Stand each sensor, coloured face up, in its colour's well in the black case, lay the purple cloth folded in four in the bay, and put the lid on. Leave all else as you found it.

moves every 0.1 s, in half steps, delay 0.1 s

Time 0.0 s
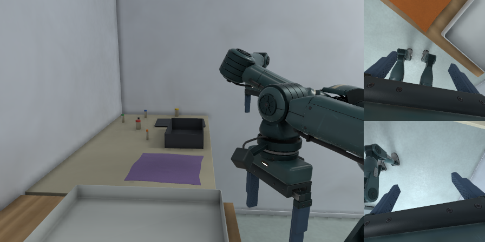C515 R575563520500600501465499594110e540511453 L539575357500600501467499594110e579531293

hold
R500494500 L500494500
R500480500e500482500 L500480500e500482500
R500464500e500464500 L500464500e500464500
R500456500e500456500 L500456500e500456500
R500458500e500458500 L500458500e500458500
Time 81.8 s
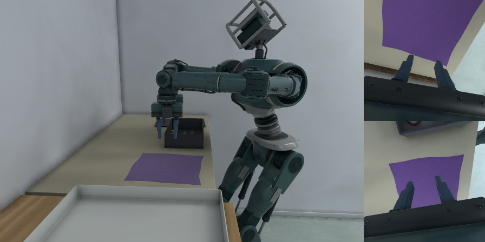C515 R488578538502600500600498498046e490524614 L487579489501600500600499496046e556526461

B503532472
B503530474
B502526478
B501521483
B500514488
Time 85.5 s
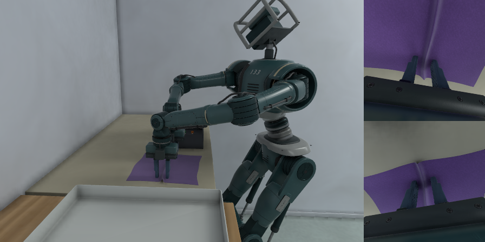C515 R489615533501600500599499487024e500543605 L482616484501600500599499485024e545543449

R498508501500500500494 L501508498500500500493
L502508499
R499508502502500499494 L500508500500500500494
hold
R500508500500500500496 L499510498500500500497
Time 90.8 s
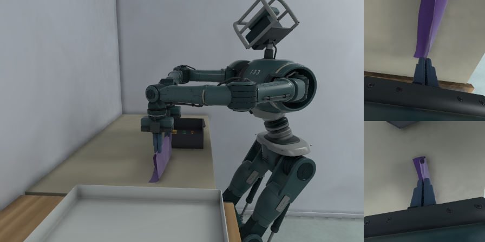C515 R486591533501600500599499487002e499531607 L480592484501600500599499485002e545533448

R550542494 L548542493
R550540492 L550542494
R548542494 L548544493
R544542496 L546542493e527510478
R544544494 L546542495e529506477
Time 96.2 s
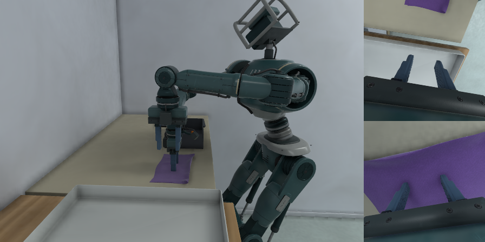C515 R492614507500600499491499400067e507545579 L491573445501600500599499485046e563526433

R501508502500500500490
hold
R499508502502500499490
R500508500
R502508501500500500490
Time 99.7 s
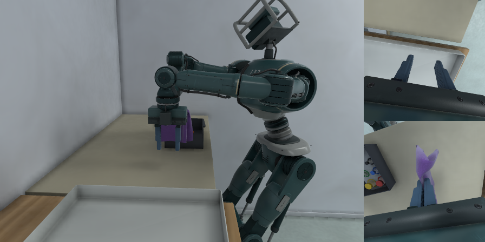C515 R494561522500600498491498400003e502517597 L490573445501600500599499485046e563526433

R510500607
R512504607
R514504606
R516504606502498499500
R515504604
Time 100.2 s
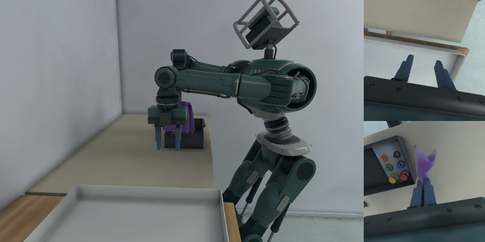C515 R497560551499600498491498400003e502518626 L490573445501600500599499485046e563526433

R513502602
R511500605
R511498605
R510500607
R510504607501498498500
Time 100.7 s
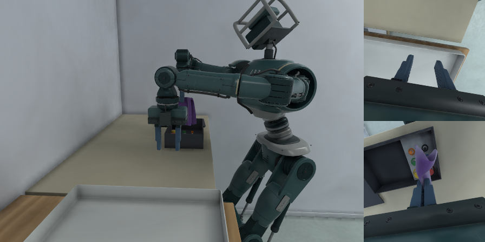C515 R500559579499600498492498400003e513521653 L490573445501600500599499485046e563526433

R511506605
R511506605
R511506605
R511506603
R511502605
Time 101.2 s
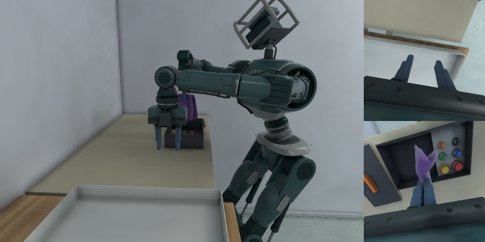C515 R503561609500600498492498400003e534528675 L490573445501600500599499485046e563526433

R514500606
R513500604500498500500
R513504602
R509516597
R506524588e565520510 Le500498500
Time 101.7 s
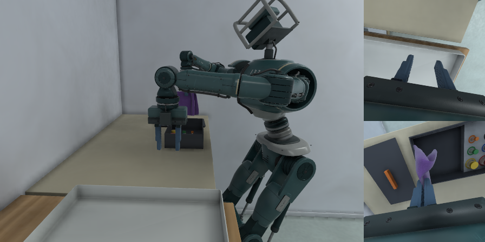C515 R507561638500600497493497400003e559533686 L490573445501600500599499485046e563526433

R505524567
R503518545 L500500500
R500510523
hold
hold
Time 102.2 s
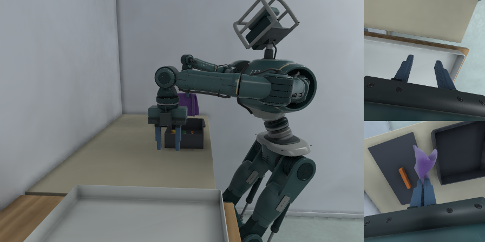C515 R508567654500600498493498400003e571536688 L491573445501600500599499485046e563526433

R500500500
hold
hold
R499522496502500501500
R500542492
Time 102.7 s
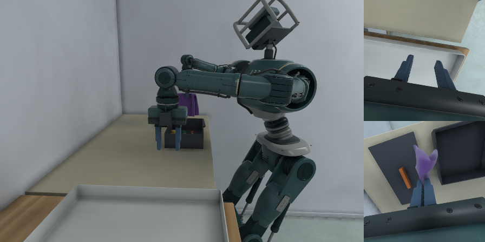C515 R508567654500600498493498400003e571536688 L491573445501600500599499485046e563526433

R502550477
R499548459
R495542445
R493534440
R493534440
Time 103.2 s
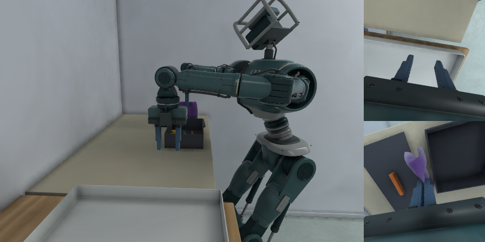C515 R507579646500600499493499400003e569535688 L491573445501600500599499485046e563526433

R496536441
R496536443
R494538443
R495542445
R495544447
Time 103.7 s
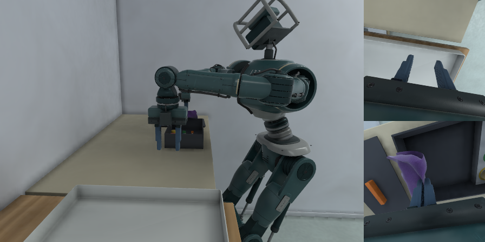C515 R506589630500600499493499400003e556534686 L491573445501600500599499485046e563526433

R496544449
R498544449e446504478
R498544449e445502476
R496542449
R496536456
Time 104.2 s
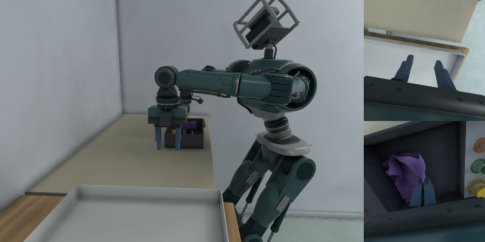C515 R505602615500600499493499400003e541535680 L490573445501600500599499485046e563526433

R498528465500500500515
R501516481
hold
R500500500
R499500498
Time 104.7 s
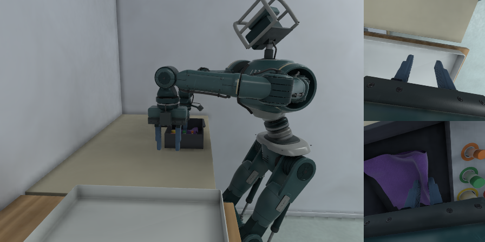C515 R504608607500600500493500400018e533537675 L490573445501600500599499485046e563526433

R498506484
R497508470
R497496470
R498474480
R499444496
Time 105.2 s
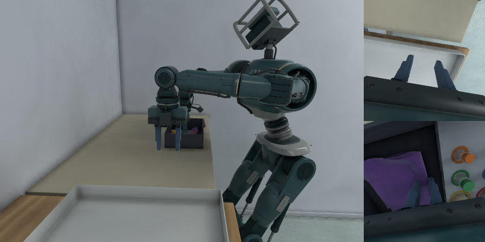C515 R504609602500600499493499400018e529538671 L490573445501600500599499485046e563526433

R499422513500500500526
R501414533
R504420549
R505430561
R504442565
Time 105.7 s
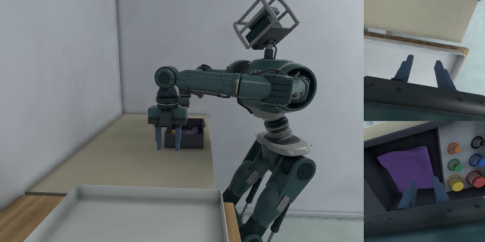C515 R504591606500600499493499400035e536533676 L490573445501600500599499485046e563526433

R505454553500500500500
R502468537
R501484518
R500494506
hold
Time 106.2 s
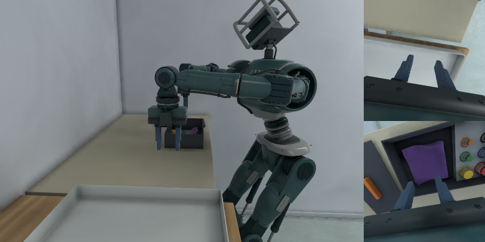C515 R505578620499600499493499400044e547532682 L491573445501600500599499485046e563526433

hold
R496504522
R493506548
R492508573500498500500
R491510590
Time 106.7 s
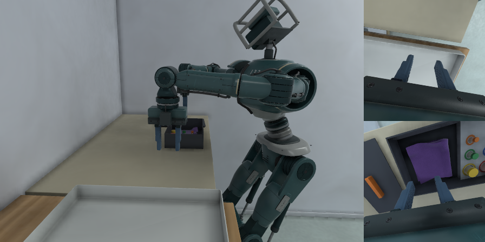C515 R504578625500600499493499400044e551533684 L490573445501600500599499485046e563526433

R489512599
R488512601e557510509
R486512602500498500500e545510506
R487512599e537508504
R488514603e530504502
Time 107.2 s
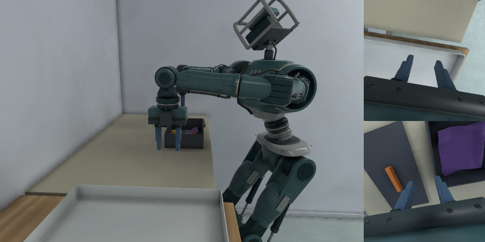C515 R501581652500600498495498400044e567535688 L491573445501600500599499485046e563526433

R488516603502498499500e523504500
R488526597e513502501
R488538582e506500500
R493542556
R496538528
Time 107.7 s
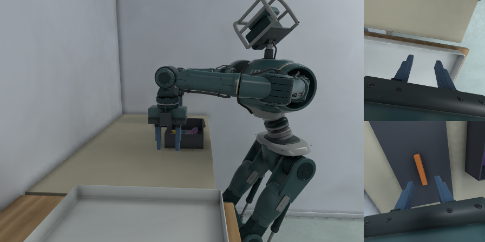C515 R498588679500600498496498400044e572536688 L490573445501600500599499485046e563526433

R497522511
hold
R499500498
hold
hold
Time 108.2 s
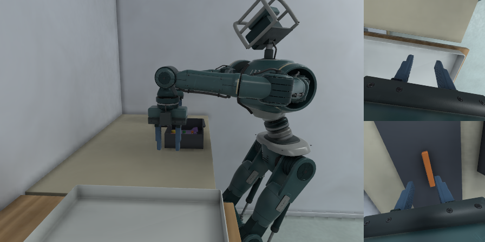C515 R497593683500600499496499400044e572536688 L491573445501600500599499485046e563526433

hold
R501522489498496501488
R505546480498494501500
R503558482500496500500
R499558490
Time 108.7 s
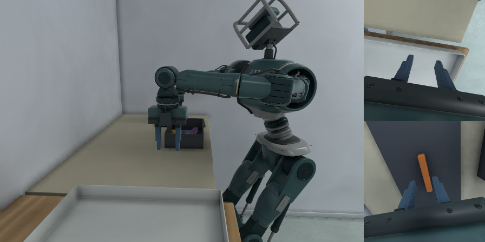C515 R498600680500600498499498400032e572535688 L491573445501600500599499485046e563526433

R498552494500498500500
R501542498
R502524501
R501508502
hold
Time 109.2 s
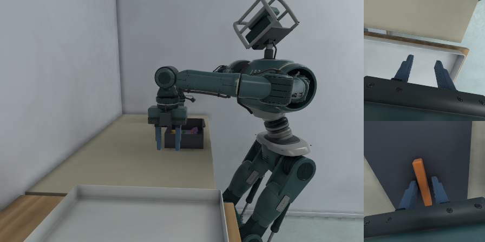C515 R498610679500600499500499400032e569535688 L490573445501600500599499485046e563526433

R499500498500500500468
hold
hold
hold
hold
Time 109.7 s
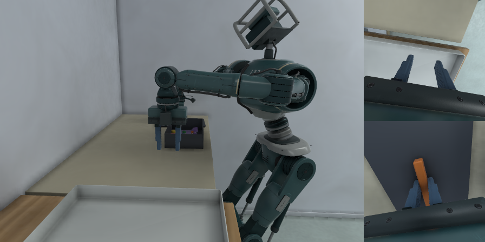C515 R498611679500600499500499400016e569535688 L490573445501600500599499485046e563526433

hold
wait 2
R500476500
R500448500
R501418496e523508500
R502404487
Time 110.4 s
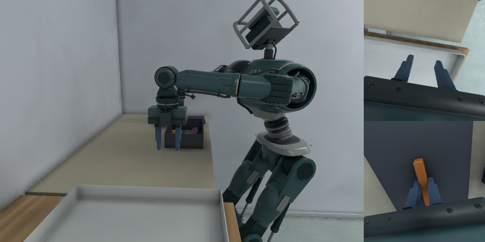C515 R498603679500600499500499400016e570535688 L490573445501600500599499485046e563526433

R503418474501492502500
R504442463500482500500
R502462449500468500500
R501476437500458500500
R502486429500456500500
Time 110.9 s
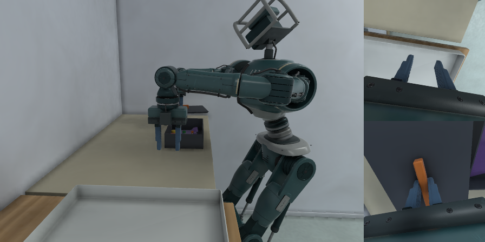C515 R499586669500600499518499402016e572536688 L490573445501600500599499485046e563526433

R506492419500454500500
R508494419500454500500
R508496421498456499500
R506496421498456499500
R506496419500454500500
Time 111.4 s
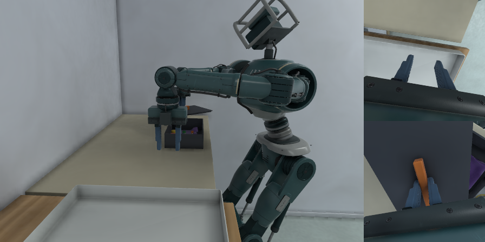C515 R500584650501600499555499416016e565534687 L490573445501600500599499485046e563526433

R507494417500454500500
R509494416500454500500
R512494418500456500500
R512494418498456501500
R509496416498456501500e436488473 Le500502500
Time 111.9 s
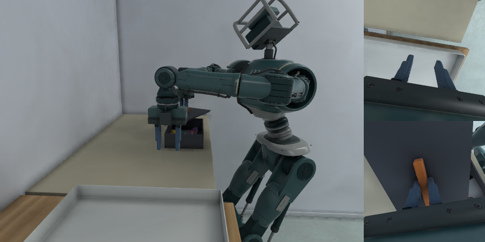C515 R503583624501600500588499452016e551533684 L490573445501600500599499485046e563526433

R505498417500456500500e430486466
R505504424500456500500e434490465
R506512436500458500500
R504522457500472500500
R504528476500488500500
